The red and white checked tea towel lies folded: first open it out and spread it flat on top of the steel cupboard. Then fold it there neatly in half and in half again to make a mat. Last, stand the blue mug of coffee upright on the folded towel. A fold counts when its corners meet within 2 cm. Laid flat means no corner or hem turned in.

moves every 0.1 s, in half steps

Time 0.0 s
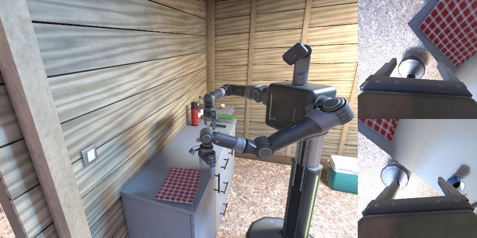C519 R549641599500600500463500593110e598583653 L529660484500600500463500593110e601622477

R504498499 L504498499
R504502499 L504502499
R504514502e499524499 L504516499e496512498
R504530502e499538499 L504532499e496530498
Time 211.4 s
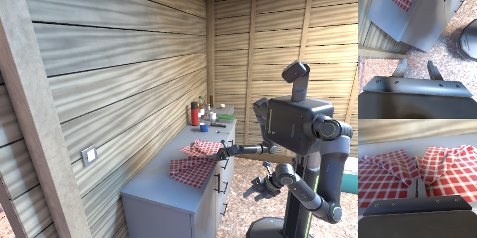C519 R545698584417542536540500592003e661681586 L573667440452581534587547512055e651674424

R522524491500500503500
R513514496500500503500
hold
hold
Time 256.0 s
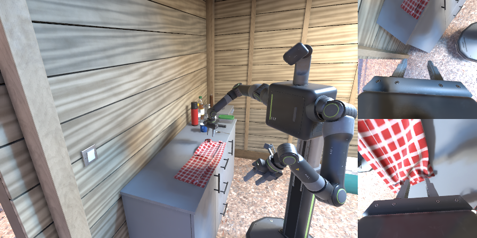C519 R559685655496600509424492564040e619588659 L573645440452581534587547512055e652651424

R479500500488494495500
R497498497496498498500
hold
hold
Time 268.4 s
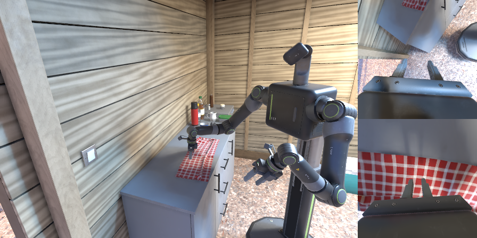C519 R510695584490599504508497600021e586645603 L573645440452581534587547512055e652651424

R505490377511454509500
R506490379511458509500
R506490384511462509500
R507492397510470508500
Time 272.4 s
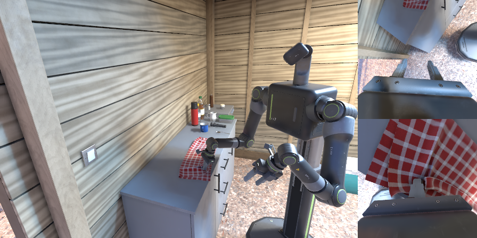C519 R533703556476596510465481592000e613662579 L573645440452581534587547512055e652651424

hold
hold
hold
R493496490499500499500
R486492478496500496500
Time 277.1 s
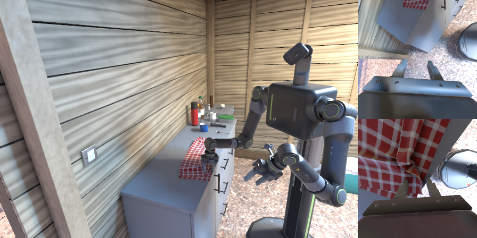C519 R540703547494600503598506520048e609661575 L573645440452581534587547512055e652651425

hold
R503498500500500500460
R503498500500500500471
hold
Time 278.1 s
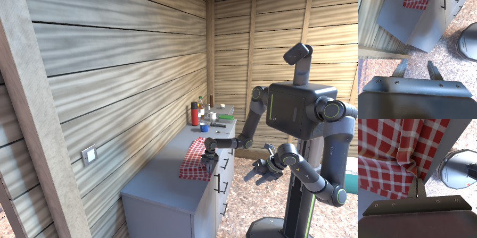C519 R540703547494600503598506520002e609661575 L573645440452581534587547512055e652651425

R496474493499500501500
R492464488500506508500
R491460487502514514500
R489458485502520517500
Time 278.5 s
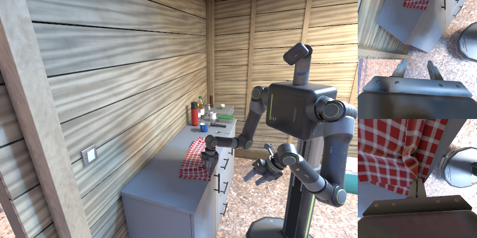C519 R538696544488599504598511515002e609661573 L573645440452581534587547512055e652651425

R487458482500522518500
R484458479499524520500
R481460479499526520500
R480462481499524520500
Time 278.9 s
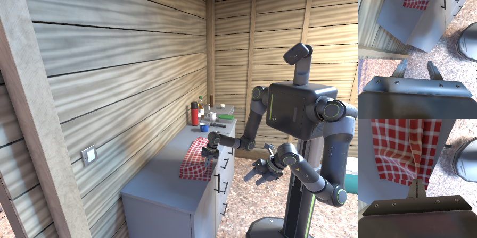C519 R534687540475597507597525497002e610661565 L573645440452581534587547512055e652651425

R481466482499522520500
R485470484499516517500
R488476487498510513500
R493486493
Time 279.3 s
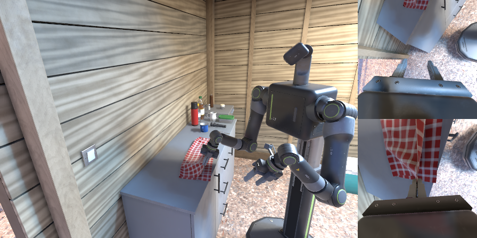C519 R530680536464593510592537485002e610660559 L573645440452581534587547512055e652651425

R500496500500502503500
hold
hold
R501498501
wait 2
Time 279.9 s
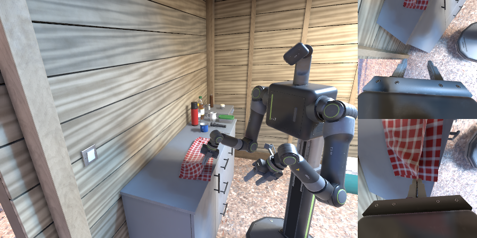C519 R530680536463593510591538484002e610660558 L573645440452581534587547512055e652651424

hold
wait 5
R500486497501500504500
R499472496501500507500
R497464494501500507500
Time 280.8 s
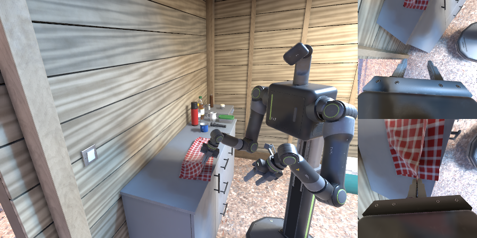C519 R530677535461591510590540484002e611660557 L573645440452581534587547512055e652651424

R495462494501500507500
R495462494500498508500
R495462494497498508500
R497464494495498510500
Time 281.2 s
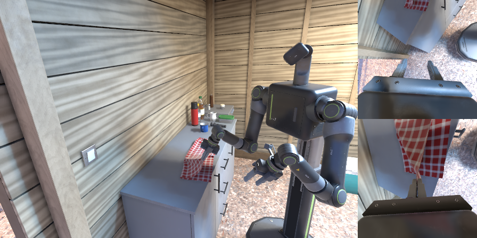C519 R528669533456589509588545485002e609659554 L573645440452581534587547512055e652651425

R497470497497500508500
R499484499498500504500
R500494500500500503500
hold
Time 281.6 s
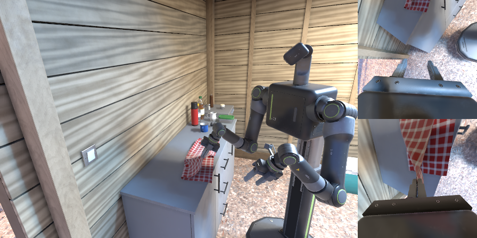C519 R528665533452587508586548484002e609659553 L573645440452581534587547512055e652651425

hold
hold
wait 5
R489492512
R473484524
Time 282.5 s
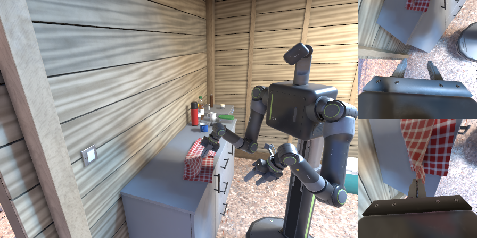C519 R527664534452587508586549484002e608659554 L573645440452581534587547512055e652651424

R460480533
R453478540
R450476543
R445476544
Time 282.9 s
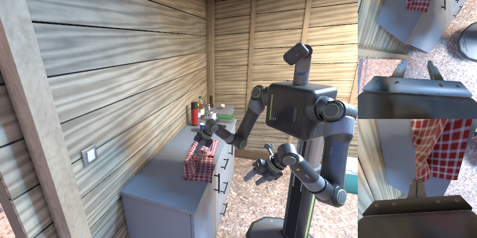C519 R516660542452587508586549484002e594655567 L573645440452581534587547512055e652651424

R444480545
R444484545
R443488544
R443492544499500501500
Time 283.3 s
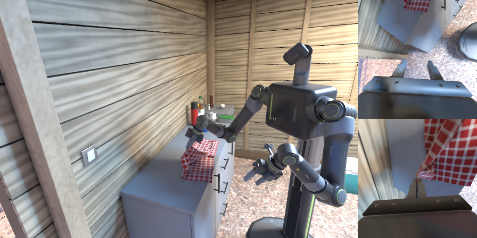C519 R503656551452587508586549484002e582648580 L573645440452581534587547512055e652651424

R443498544
R443502544
R444504540
R449506536
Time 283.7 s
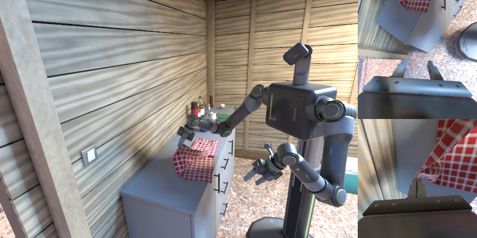C519 R491657560452587508586549484002e574641588 L573645440452581534587547512055e652651424

R459506532
R470504524
R485502513
R497498503
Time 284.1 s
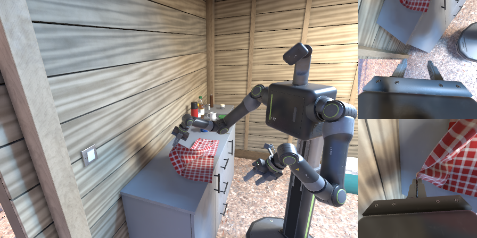C519 R482659566452587507586549484002e571637591 L573645440452581534587547512055e652651424

hold
hold
hold
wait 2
R504498499
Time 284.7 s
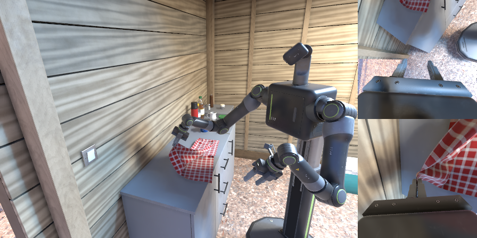C519 R482659566452587508586549484002e571637591 L573645440452581534587547512055e652651424

hold
hold
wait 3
R516498485499500499500
R530502470496500498500
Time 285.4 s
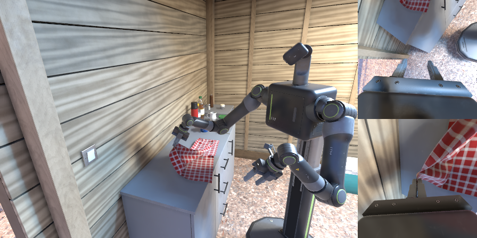C519 R483659565452588507586548484002e571638590 L573645440452581534587547512055e652651424

R542504460493498498500
R550506454494498497500
R555510450494500497500
R555514450494502497500
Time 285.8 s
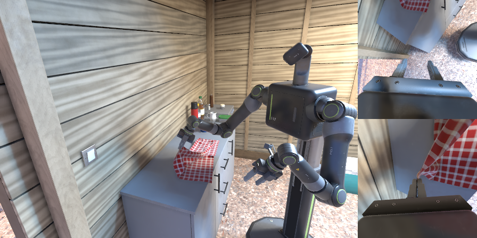C519 R493661555454589503587546482002e577644585 L573645440452581534587547512055e652651424

R556518452496500498500
R558520453496500498500
R559522455496502498500
R559526458497502500500
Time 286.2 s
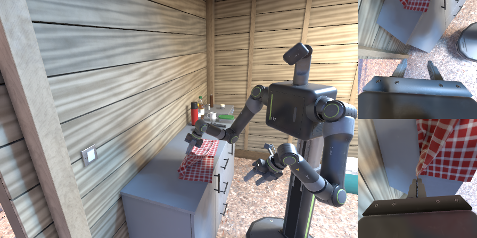C519 R506665544455589500588544480002e586652576 L573645440452581534587547512055e652651425

R557532462497502500500
R556538466
R554542470496500498500
R554546473496500498500
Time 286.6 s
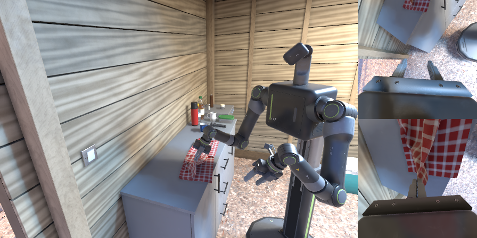C519 R518674536456590498588543479002e600658567 L573645440452581534587547512055e652651425

R551550476494500500500
R549552480493500498500
R545550484494500497500
R537546488494500497500
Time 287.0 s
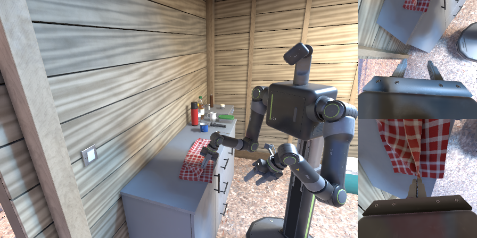C519 R529685531457590495588541477002e615662562 L573645440452581534587547512055e652651425

R530538492493500498500
R523530495
R514516498
hold
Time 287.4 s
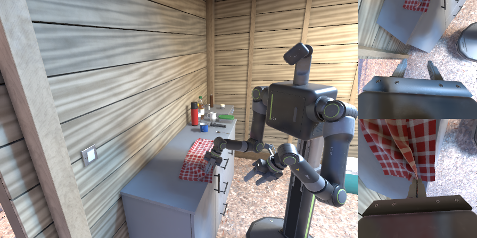C519 R534692530458590492589540476002e622663561 L573645440452581534587547512055e652651425

hold
hold
hold
hold
R500498503
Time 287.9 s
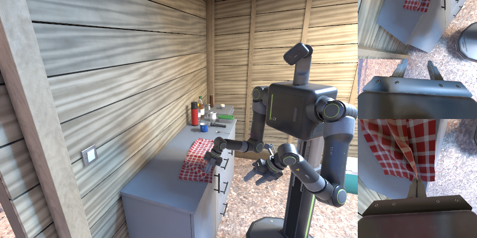C519 R533692530458590492589540476002e622663561 L573645440452581534587547512055e652651425

hold
R500500503
hold
hold
hold
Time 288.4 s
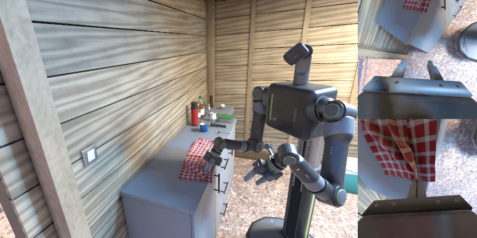C519 R533692530458590492589540476002e622663561 L573645440452581534587547512055e652651425

R500482503
R497466506
R494458508
R494458508
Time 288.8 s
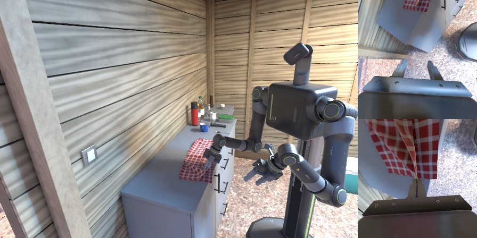C519 R532686531457590492589540476002e619663562 L573645440452581534587547512055e652651425

R495456507
R494456508
R495462507
R496468504
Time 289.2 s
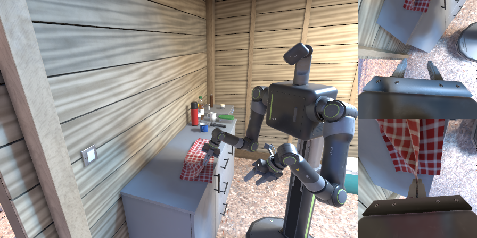C519 R531677532458590492589540476002e613662563 L573645440452581534587547512055e652651425

R498480504
hold
hold
hold
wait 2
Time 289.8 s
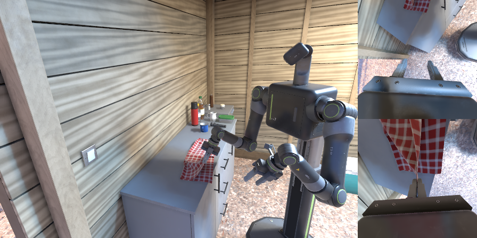C519 R530675532458590492589540476002e611661563 L573645440452581534587547512055e652651425

R500506492499500499500
R500514482
R498516477497500500500
R500518476496500498500
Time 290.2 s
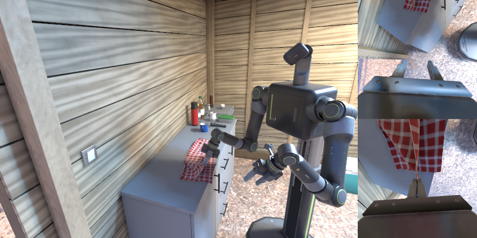C519 R530678528459591491589538475002e612661561 L573645440452581534587547512055e652651425

R502518479496500498500
R505520482494498500500
R508522485493498498500
R511524488493498498500
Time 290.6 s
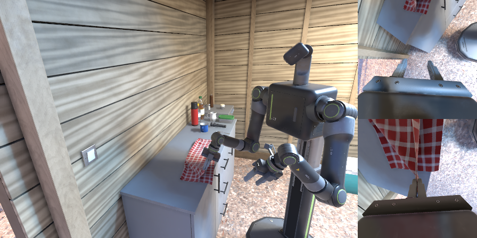C519 R531683524460591487590536475002e614661559 L573645440452581534587547512055e652651425

R513524494496500498500
R516526497496500498500
R517524498
R514520498
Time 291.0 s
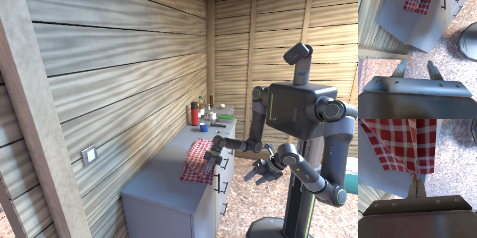C519 R534689523461591485590535474002e619662559 L573645440452581534587547512055e652651425

R510512499
hold
hold
hold
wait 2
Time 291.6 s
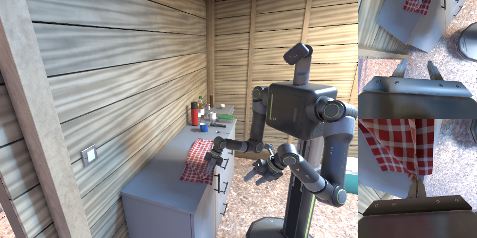C519 R534690522461591485590535474002e620662558 L573645440452581534587547512055e652651425

R506510503
R508520506
R512524508
R512524508
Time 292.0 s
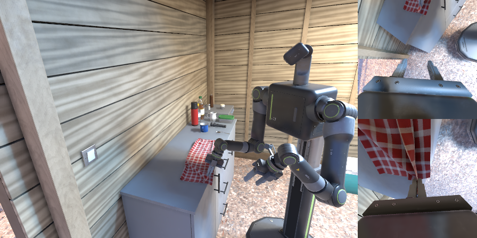C519 R536693523461591485590535474002e623663559 L573645440452581534587547512055e652651425

R512524508
R512524508
R510522508
R508518506
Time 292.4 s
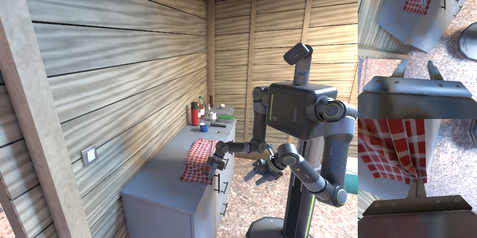C519 R538699525461591485590535474002e626663560 L573645440452581534587547512055e652651425

R507510505
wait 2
R501498501500500500540
R501498501500500500540
R501498501499500499540
R501500501499500499540
